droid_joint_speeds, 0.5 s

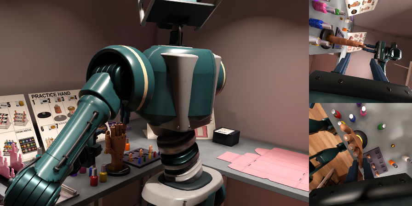R joints 106 46 -110 126 -85 77 0, 352 -155 215, 0 0 -100, 98 -21 0, 15. L joints -13 51 -36 130 137 -17 -19, 291 43 182, 38 -93 0, 0 0 100, 56. Torso joints 456. Base. Camera -479 772 527, 58 -79 -18, -79 -60 7

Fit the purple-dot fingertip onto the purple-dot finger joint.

[0.00, 0.00, 0.00, -0.01, 0.01, 0.00, 0.00, 0.88, 0.00, 0.00, 0.00, 0.00, 0.00, 0.00, 0.00, 0.49, 0.000, 0.000, 0.000, 0.000]
